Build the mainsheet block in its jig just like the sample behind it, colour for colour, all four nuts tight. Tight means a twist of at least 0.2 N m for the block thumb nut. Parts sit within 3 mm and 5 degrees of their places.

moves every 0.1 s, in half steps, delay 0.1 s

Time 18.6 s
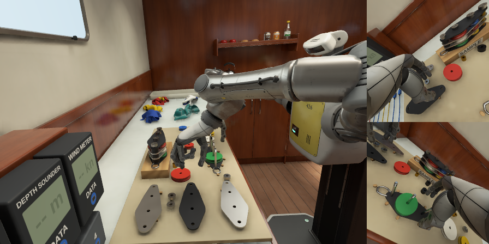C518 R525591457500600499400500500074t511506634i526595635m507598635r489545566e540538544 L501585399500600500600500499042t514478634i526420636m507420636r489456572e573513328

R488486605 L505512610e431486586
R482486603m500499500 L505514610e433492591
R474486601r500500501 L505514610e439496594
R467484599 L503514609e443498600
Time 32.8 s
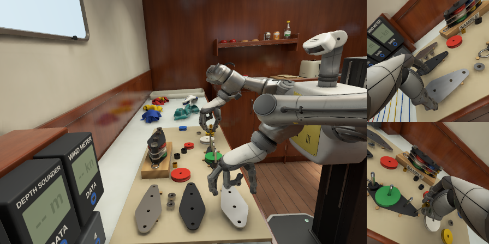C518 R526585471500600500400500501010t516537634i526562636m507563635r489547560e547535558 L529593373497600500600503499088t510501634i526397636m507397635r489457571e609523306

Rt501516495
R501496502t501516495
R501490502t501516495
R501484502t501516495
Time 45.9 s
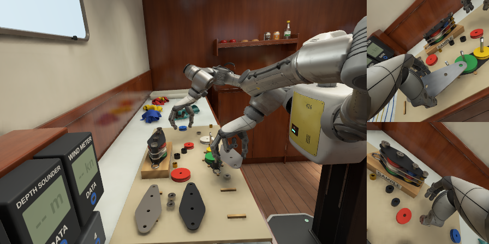C518 R494584485500600500400500501052t513517634i526585636m507585635r489544571e552537566 L534586413497600499600503500068t511494634i526411636m507408635r489453560e577505330

L479474598t502469496e439472594
L474476595t502469496e445480592
L472478594502500501500t502469496e452486590
L473482590t502469496e460492586
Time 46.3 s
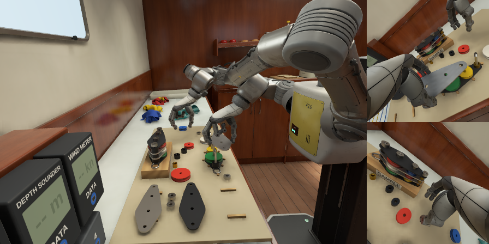C518 R494584485500600500400500501052t513517634i526585636m507585635r489544571e552537566 L529581434498600499600502500068t511494634i526411636m507408635r489453560e563498351

L481500565t502469496e468502566
L490520535t502469496
L497522510t502469496
Lt502469496
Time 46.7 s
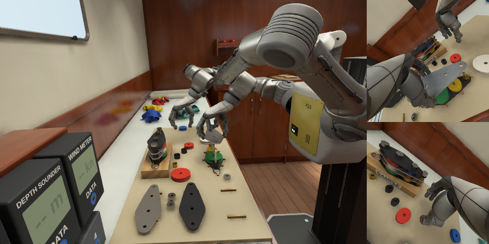C518 R494584485500600500400500501052t513517634i526585636m507585635r489544571e552537566 L525583446498600499600502500068t511494634i526411636m507408635r489453560e556497366

Lt502469496
Lt502469496
Lt502469496
Lt502469496
L501498498t502469496
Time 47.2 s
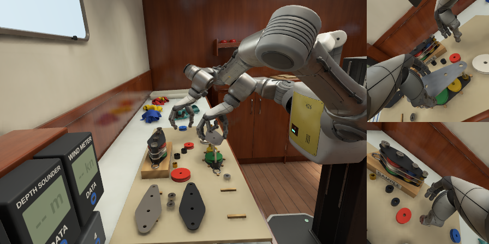C518 R494584485500600500400500501052t513517634i526585636m507585635r489544571e552537566 L525583446497600500600503500068t511494634i526411636m507408635r489453560e556498367

R503498497 L501498496t502469496
L501498496t502469496
Lt502469496
Lt502469496
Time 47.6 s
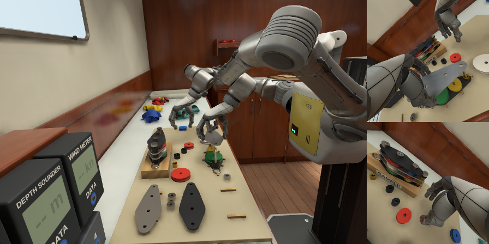C518 R494584485500600500400500501052t513517634i526585636m507585635r489544571e552537566 L525583446497600500600503500068t511494634i526411636m507408635r489453560e556498366

Lt502469496
L502500499t502469496
L501504498502500499500t502469496
L499508498506502500500t502469496
L499510498506502500500t502469496
L501510498506502500500t502469497
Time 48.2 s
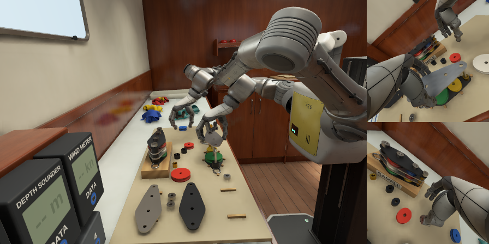C518 R494584485500600500400500501052t513517634i526585636m507585635r489544571e552537566 L525585446497600502600503500068t511494634i526411636m507408635r489453560e555499365

L502510501t502469497
L502510501t502469496
L502510499t502468496
L502508499t502468496
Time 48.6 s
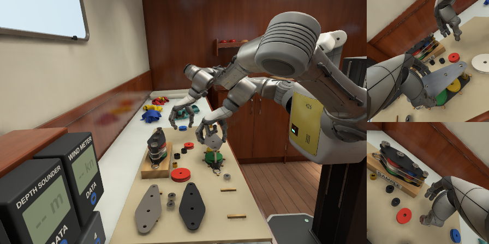C518 R494584485500600500400500501052t513517634i526585636m507585635r489544571e552537566 L524587446498600505600502499068t511494634i526411636m507408635r489453560e554501364

L502506499t502468496
Lt502468496
Lt502468496
Lt502468496
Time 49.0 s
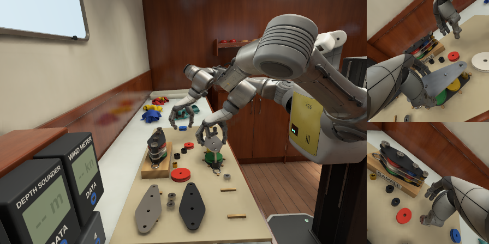C518 R494584485500600500400500501052t513517634i526585636m507585635r489544571e552537566 L524589446498600505600502499068t511494634i526411636m507408635r489453560e554502364

Lt502468496
L502508501t502468496
L502522501t502468496
L502538499t502468496
L502548499t502468496
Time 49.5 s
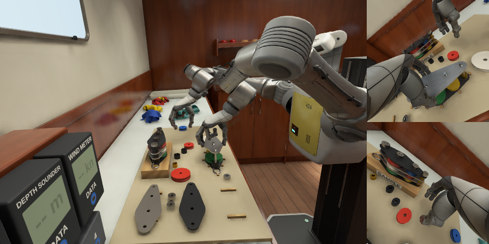C518 R494584485500600500400500501052t513517634i526585636m507585635r489544571e552537566 L525591446498600505600502499068t511494634i526411636m507408635r489453560e552503365

L502546499t502468496
L502534499t502468496e484518512
R502498499 L502518499t502468496e491508508
L502506499500500500500t503468496
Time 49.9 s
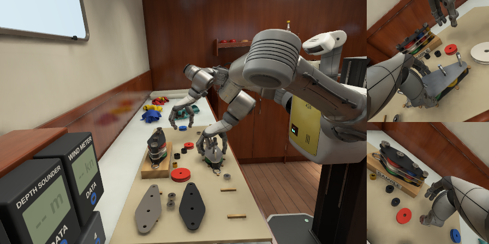C518 R494584485500600500400500501052t513517634i526585636m507585635r489544571e552537566 L524601446498600505600502499068t511494634i526411636m507408635r489453560e548508368

Lt503468496
Lt503468496
Ri500499500m500499500 Lt502470497i498513498m499515497
Rt501504500i500496500m500496500 Lt501486500i499506500m500507499
Rt501505500i500495500m500495500 Lt500501500i501500500m501500500
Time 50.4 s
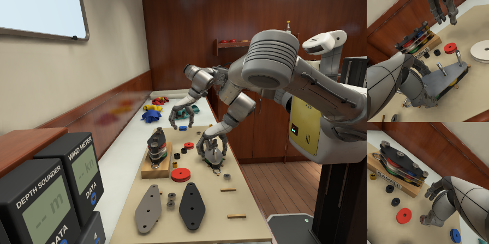C518 R494584485500600500400500501052t513517634i526584636m507584635r489544571e552537566 L525602446498600505600502499068t511494634i526411635m507408635r489453560e548508368

R501504484t500501500i500499500m500499500 L502490499i500499500m500499500
R501514463t500508499i499496499m500496499r500500499 L502478499i500499500
R502524438t500501500i500499500m500499500r500500501 L499466481t500499500m500499500
R501532421t500503500i500497500m500498500r500499500 L496458457t500501500i500498500m500498500
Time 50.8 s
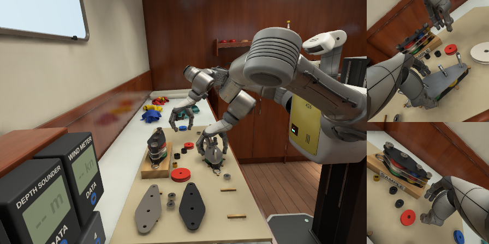C518 R494586480500600500400500501041t514523634i525580635m507580635r489544571e550538563 L525599445498600504600502499071t511496634i526410635m507407635r489453560e549507367

R502530421t500498500i500500501r500500501 L495462432498500499500t499504500i500492500m500495500r500502505
R502524438t500499500 L493472412t500502500r500503507
R502514465i500501500 L487480404t500500501r500503507e558506403
Rm500501500 L481482403498500499500t500498500r500501506
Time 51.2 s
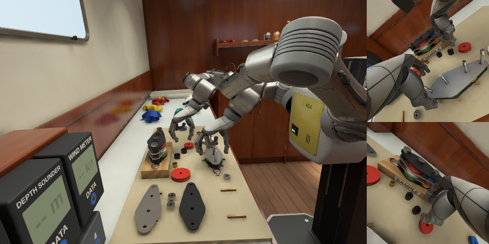C518 R494592465500600500400500501041t514522634i525579636m507579635r489543572e542541550 L523592430498600504600502499080t511498634i526403636m507402635r489456566e558505352

R502498499 L473480407496500499500
L464482410r500500503
R502498501 L455482412496500499500
L450482416
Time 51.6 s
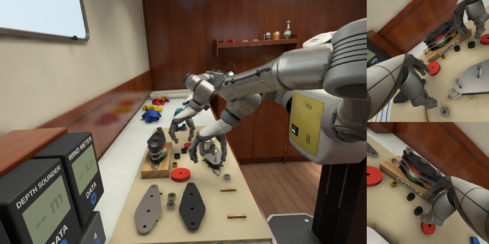C518 R494593464500600500400500501042t514522634i526580636m507580635r489544572e542541549 L516588409499600502600501499078t511496634i526402636m507402635r489456571e571508333

L444482421498498499500e531516465
L441482424498498499500
L447484438498500499500
L461488455
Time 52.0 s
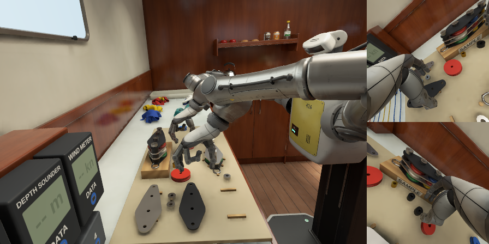C518 R494593464500600500400500501042t514522634i526580636m507580635r489544572e542541549 L504585392500600501600500499078t511496634i526402636m507402635r489457571e579512324

L476490474
hold
hold
L503498503
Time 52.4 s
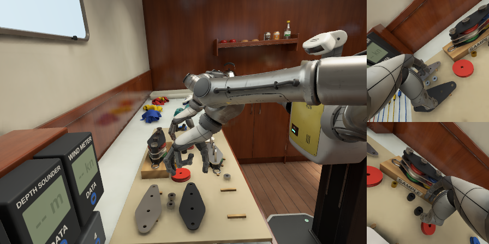C518 R494593464500600500400500501042t514522634i526580636m507580635r489544572e542541549 L499584387500600501600500499078t511496634i526402636m507402635r489457571e581514322

hold
hold
R503498503 L503498505
hold
hold
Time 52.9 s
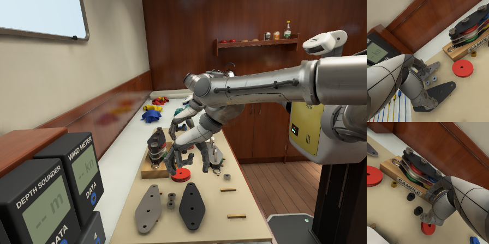C518 R494593464500600500400500501042t514522634i526580636m507580635r489544572e542541549 L499584387500600500600500499078t511496634i526402636m507402635r489457571e580514322

R501498502
hold
R501502502t500501501i500497500m500498500
R502516501t501504501i500494500m500495500
R504532501
R504544501t501505500i500494500m500495500
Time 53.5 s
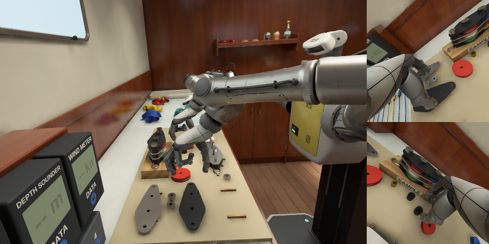C518 R494594464500600500400500501038t514523634i526577636m507578635r489544572e542542549 L499584388500600500600500499078t511496634i526402636m507402635r489457571e580514322

R501548502t501505500i500494500m500495500
R501538502t501505500i500494500m500495500
R501524502t501505500i500494500m500495500
R504512501t500500499i500494500m500495500
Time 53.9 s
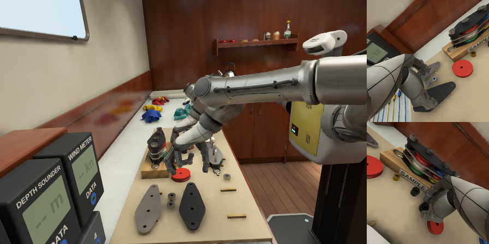C518 R494603465500600500400500501025t515529635i526569636m507572635r489544572e541547549 L499584388500600500600500499078t511496634i526402636m507402635r489457571e580514322

Ri500499500m500495500
Rt500501500i500497499m500499500
R501498502t501511498i499495498m500498498r500500498
Rt502518496i499492497m499495497r500500497
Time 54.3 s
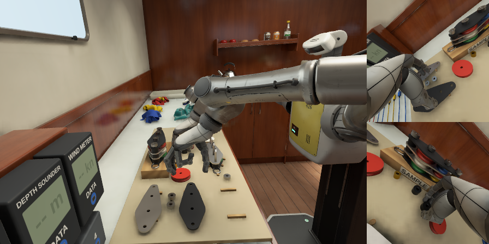C518 R494605464500600500400500501022t515528634i526567636m507567636r489544572e541548549 L499584388500600500600500499078t511496634i526402636m507402635r489457571e580514322

Rt502517496r500500497
Rt501515496i498491497r500500497
R502494499t501513496i498492498r500500497
R509478492t501513496r500500497
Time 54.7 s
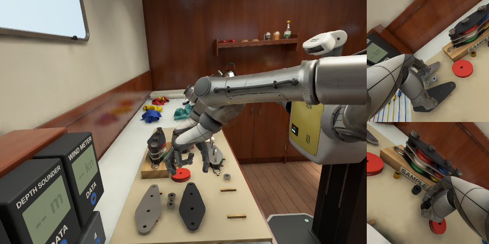C518 R494605465500600500400500501018t516532634i526566635m506567635r489544568e541548549 L499584388500600500600500499078t511496634i526402636m507402635r489457571e580514322

R521462479t501513496r500500497
R540452458t501513496i498491497r500501497
R556450437t500513496r500501497
R565448428t501515496i498490497m500493498r500501497
